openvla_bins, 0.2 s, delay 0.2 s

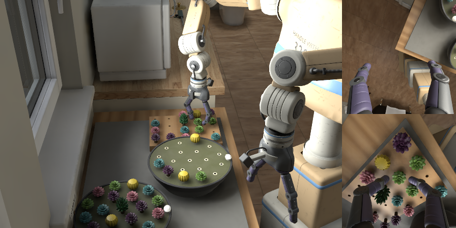R 102 18 1715, 2 85 52, 74 34 -57, 43, tips 0 -30 146, 0 30 146. L 221 180 1000, 2 85 53, -47 -46 76, 126, tips 0 75 146, 0 -74 147. Base. Camera 982, -2 -85 -53

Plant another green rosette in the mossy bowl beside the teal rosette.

128 129 128 128 128 128 88 128 128 128 128 128 128 128 128 128 128 128 128 255 128 128 128 128 128 128 128 128 128
